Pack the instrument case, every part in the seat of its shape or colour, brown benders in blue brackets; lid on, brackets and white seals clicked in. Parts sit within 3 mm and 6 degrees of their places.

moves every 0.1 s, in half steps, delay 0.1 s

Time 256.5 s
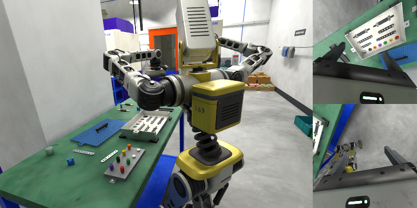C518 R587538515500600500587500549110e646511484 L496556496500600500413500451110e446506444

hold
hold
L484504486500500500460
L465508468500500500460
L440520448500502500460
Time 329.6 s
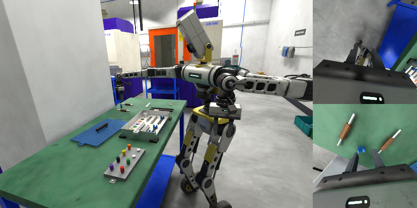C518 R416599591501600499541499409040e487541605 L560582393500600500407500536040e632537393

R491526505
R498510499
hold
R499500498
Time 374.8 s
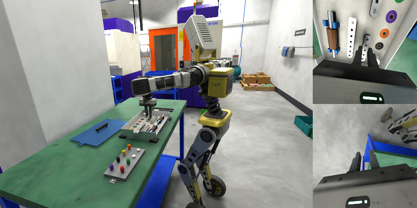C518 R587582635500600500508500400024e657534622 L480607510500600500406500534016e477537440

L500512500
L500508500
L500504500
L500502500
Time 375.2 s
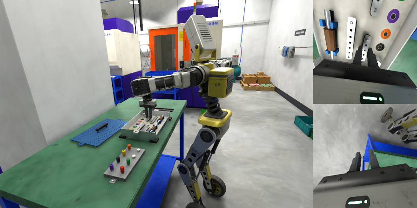C518 R587582635500600500508500400024e657534622 L480609511500600500406500534016e477538440

hold
hold
L500500500500500500515
L500500500500500500508
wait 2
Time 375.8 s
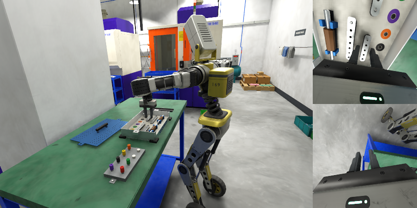C518 R587582635500600500508500400024e657534622 L480609511500600500406500534027e477538440

hold
hold
L497474488
L493450473500500500506
L485448436
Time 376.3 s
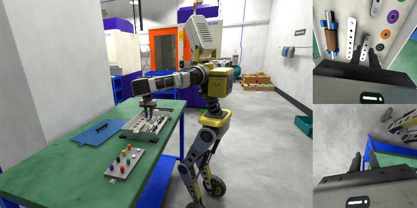C518 R587582635500600500508500400024e657534622 L479607510500600500406500534024e477537439

L477458398
L471476377
L472490371
L469498369e609518427
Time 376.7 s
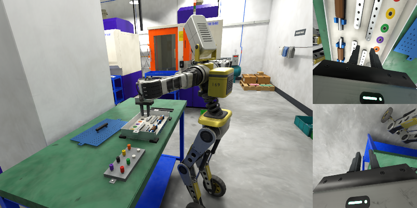C518 R587582635500600500508500400024e657534622 L475598490500600500406500534030e493537420

L469500369e605522443
L469502369e591520461
L470502371
L469502369
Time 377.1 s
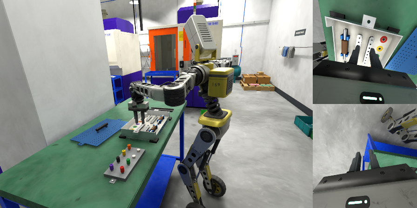C518 R587582635500600500508500400024e657534622 L468597461500600501406500534030e516541407

L469500369e549506489
L468502374
L471506384
L479514413
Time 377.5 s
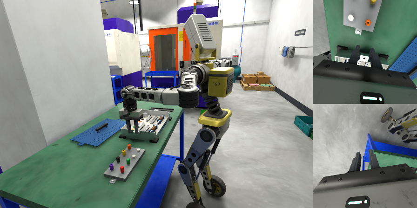C518 R587582635500600500508500400024e657534622 L462597433500600501406500534030e528542404

L486522448
L492518477
hold
hold
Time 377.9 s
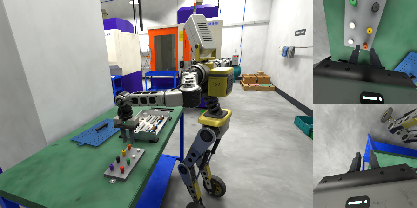C518 R587582635500600500508500400024e657534622 L459601420500600500406500534030e529541404

hold
hold
L498518501e498508501
L498532501e498510501
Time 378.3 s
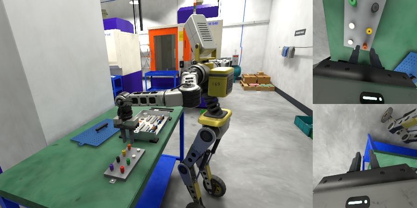C518 R587582635500600500508500400024e657534622 L458601420500600500406500534030e529541404

L500534500
L501528502
hold
L500504500
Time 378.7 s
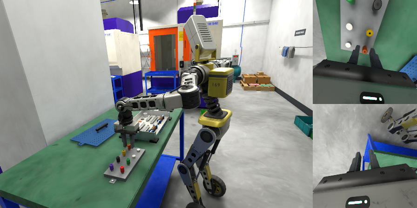C518 R587582635500600500508500400024e657534622 L458608420500600500406500534030e528542404

hold
L500500500500500500470
L500500500
hold
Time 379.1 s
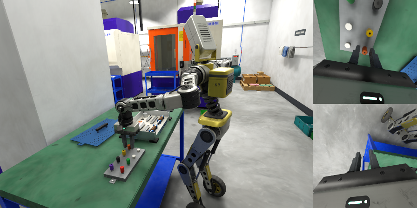C518 R587582635500600500508500400024e657534622 L458608420500600500406500534015e528542404

hold
hold
hold
L500478500
L500454508
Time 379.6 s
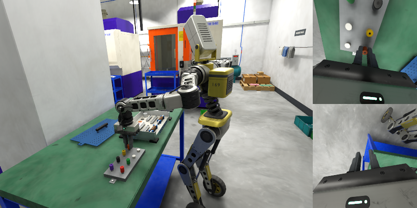C518 R587582635500600500508500400024e657534622 L458608420500600500406500534014e528542404

L503436536501500502500
L506430569501498504500e494500502
L508444599503500503500e479504506
Re500500500 L508468622503500503500e463500508
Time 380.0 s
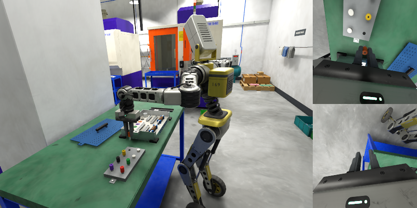C518 R587582635500600500508500400024e657534622 L459594431498600500406498533014e528541404

L508486632503500503500e447494512
L511496634503500505500e439496518
L511498636503500505500e426492526
L511500634503500505500
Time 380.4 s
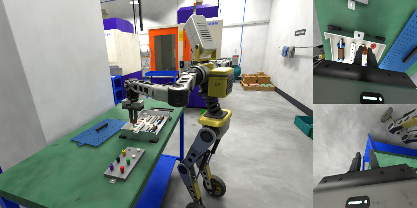C518 R587582635500600500508500400024e657534622 L461591460494600502406494533014e517541407

L511506634503500505500
L510512632503500505500
L511526625503500505500
L508542610
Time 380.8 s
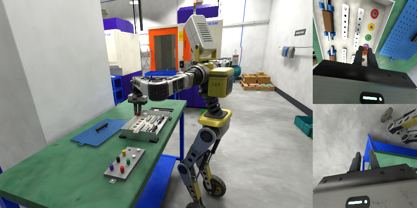C518 R587582635500600500508500400024e657534622 L464593489490599503406489533014e497537417

L506552571502500501500
L502550532502500501500
L500530508
hold
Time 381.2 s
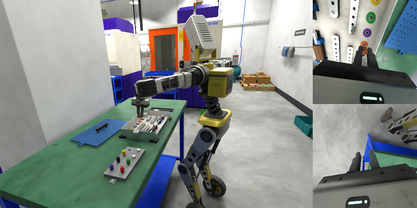C518 R587582635500600500508500400024e657534622 L465603502489599504406488533014e484537429

L498500501
hold
hold
L499504498
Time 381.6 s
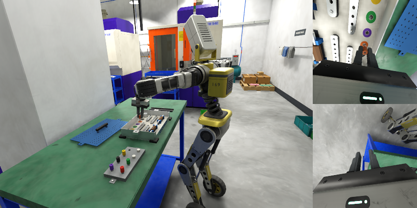C518 R587582635500600500508500400024e657534622 L465604502489599505406488533014e484537429

L499508498
L500508500
L500506500
L502504499
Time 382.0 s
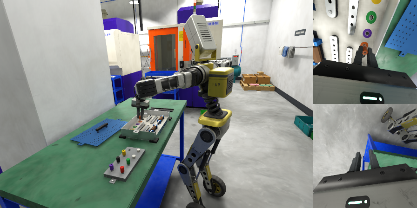C518 R587582635500600500508500400024e657534622 L465605502488599505406488533014e484537430

L504502499
L502504499497500495500
L496506501494500487500
L496508501494500485500
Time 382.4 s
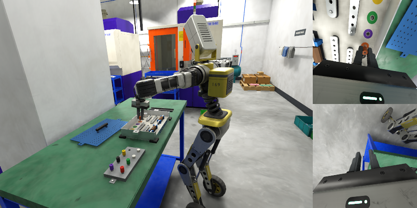C518 R587582635500600500508500400024e657534622 L465606502491600503406491533014e484537430

L496510501496500486500
L496510501498500492500
L498510501
hold
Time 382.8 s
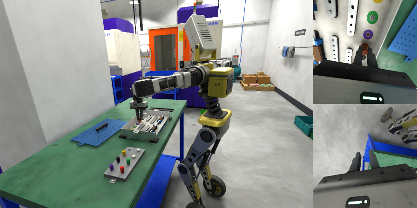C518 R587582635500600500508500400024e657534622 L465608502500600500406500534014e481538433

hold
hold
L498502501500500500514
L498502501500500500509
hold
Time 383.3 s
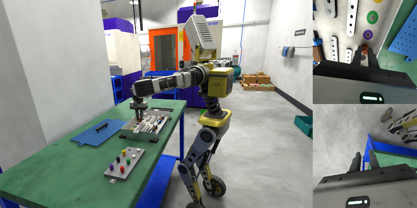C518 R587582635500600500508500400024e657534622 L464608502500600500406500533029e481538433

hold
hold
hold
L501472496
L500444485500500500507
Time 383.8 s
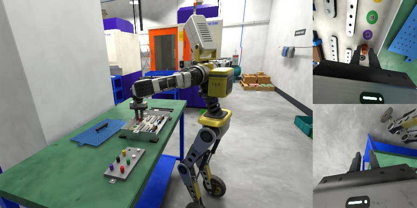C518 R587582635500600500508500400024e657534622 L464608502500600500406500534023e481538433

L496430455
L492432423
L489450397
L488472383e583512432
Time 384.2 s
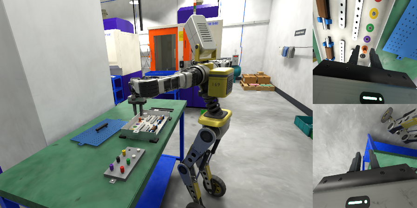C518 R587582635500600500508500400024e657534622 L463595492499600500406499533030e489536424

L485488376e589520439
L485496374e586520450
L485500376e580516460
L485502376e569510471
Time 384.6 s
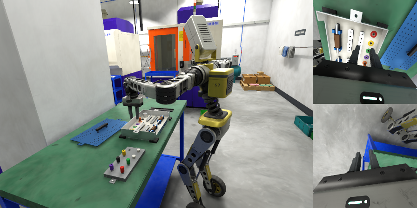C518 R587582635500600500508500400024e657535622 L460591466500600501406499534030e508540411

L487502375e564508477
L487500373e554506484
L485502374e543504489
L485508376e530506494
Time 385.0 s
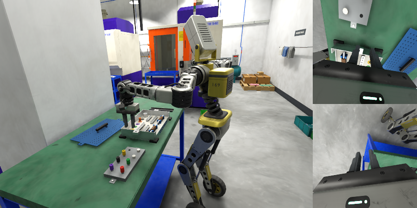C518 R587582635500600500508500400024e657535622 L457591438500600501406500533030e522542405

L488522383e520506497
L487536398e508502498
L490544432
L494542469
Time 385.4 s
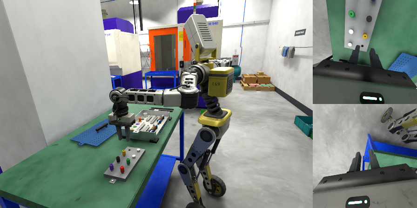C518 R587582635500600500508500400024e657534622 L455595412500600501406500533030e526543404

L497524490
L499508498
hold
hold
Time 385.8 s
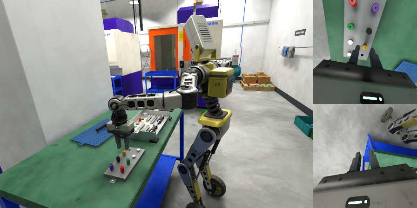C518 R587582635500600500508500400024e657535622 L454601408500600500406500534030e526543404

L499516502
L499532502
L498534501
L500528500
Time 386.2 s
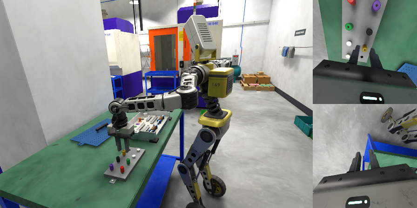C518 R587582635500600500508500400024e657535622 L454606408500600500406500534030e526543405

L500516500
hold
hold
L500500500500500500470
hold
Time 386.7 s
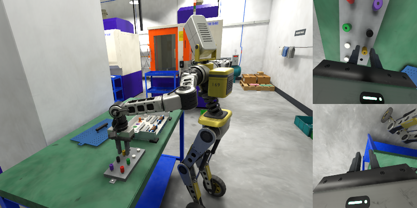C518 R587582635500600500508500400024e657535622 L454609408500600500406500534030e525543405

hold
L500500500
hold
hold
L501480502
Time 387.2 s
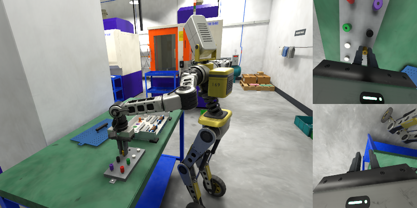C518 R587582635500600500508500400024e657535622 L454608408500600500406500534014e526543405

L500456508e504498499
L501436533501500502500e504498499
L501428566501500504500e500500500
L501444597501500504500
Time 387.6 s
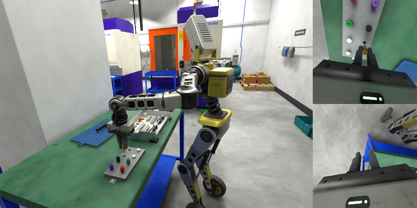C518 R587582635500600500508500400024e657534622 L454600411499600500406499534014e526543404

L500466618503500505500
L500486631503500505500
L500496632503500505500
L502504632503500505500e448498516
